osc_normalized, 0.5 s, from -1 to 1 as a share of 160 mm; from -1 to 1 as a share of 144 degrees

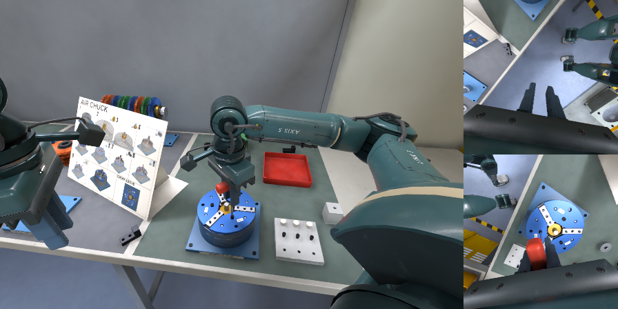R 384 -267 156, 0 -4 -100, 100 -3 1, 17. L 399 30 260, 0 0 -100, -96 27 0, 22. Base. Head -37 34. Camera 100 -53 523, 66 -50 -57, -60 -80 0

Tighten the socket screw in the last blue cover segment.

[-0.016, -0.010, 0.001, -0.001, 0.004, 0.439, 0.99, 0.000, 0.000, 0.000, 0.000, 0.000, 0.000, 0.60, 0.000, 0.000, 0.000, 0.000, 0.000]
